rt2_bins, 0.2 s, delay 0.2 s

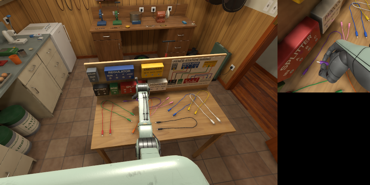R 92 705 93, -57 29 -77, 82 22 -53, 0, tips 22 40 128, 25 66 131, 8 53 78, -13 50 69. Base. Head 83 48. Camera 39 79 874, 8 66 -74, 99 -12 0

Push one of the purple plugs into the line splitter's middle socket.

0 130 131 130 124 129 107 255 128 128 128 128 128 128 128 128 128 128 128 128 128 128 128 128 128
